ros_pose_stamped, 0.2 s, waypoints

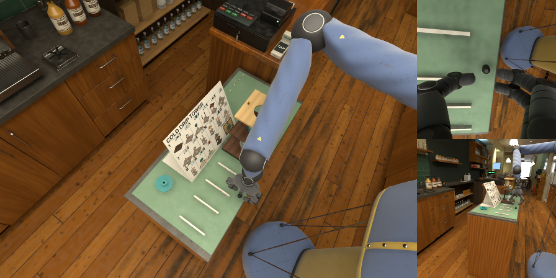R 536 11 910, -7 0 -100, -100 0 7, 37, tips 0 -33 161, 15 27 160, -15 27 160. Base. Camera 583 354 1910, 21 -43 -88, -83 -56 8
pose: {position: {x: 0.5357, y: 0.0113, z: 0.9102}, orientation: {x: 0.707, y: -0.706, z: -0.026, w: 0.023}}
gripper: {position: 0.0373}
thumb: {thumb_x: 0.0000, thumb_y: -0.0328, thumb_z: 0.1605}
index: {index_x: 0.0152, index_y: 0.0273, index_z: 0.1596}
middle: {middle_x: -0.0152, middle_y: 0.0267, middle_z: 0.1595}
base: {forward: 0.0000, left: 0.0000, turn_left: 0.000}

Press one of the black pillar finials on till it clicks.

pose: {position: {x: 0.5350, y: 0.0106, z: 0.9034}, orientation: {x: 0.707, y: -0.706, z: -0.026, w: 0.021}}
gripper: {position: 0.0361}
thumb: {thumb_x: 0.0000, thumb_y: -0.0300, thumb_z: 0.1585}
index: {index_x: 0.0152, index_y: 0.0283, index_z: 0.1604}
middle: {middle_x: -0.0152, middle_y: 0.0283, middle_z: 0.1600}
